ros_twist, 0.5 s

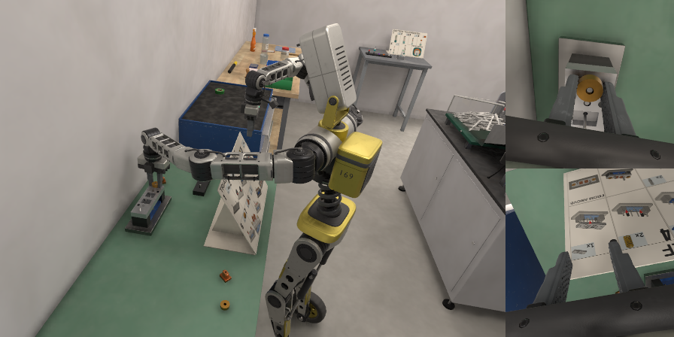R 366 4 302, 0 0 -100, -42 91 0, 44. L 595 314 101, 0 0 -100, -95 -32 0, 28. Base. Camera -248 1038 910, 41 -73 -55, -83 -54 9

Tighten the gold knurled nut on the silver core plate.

right_twist: {linear: {x: 0.000, y: 0.000, z: 0.000}, angular: {x: 0.00, y: 0.00, z: 0.00}}
right_gripper: {position: 0.044}
left_twist: {linear: {x: 0.000, y: 0.000, z: 0.000}, angular: {x: 0.00, y: 0.00, z: -1.85}}
left_gripper: {position: 0.000}
cmd_vel: {linear: {x: 0.000, y: 0.000}, angular: {z: 0.000}}
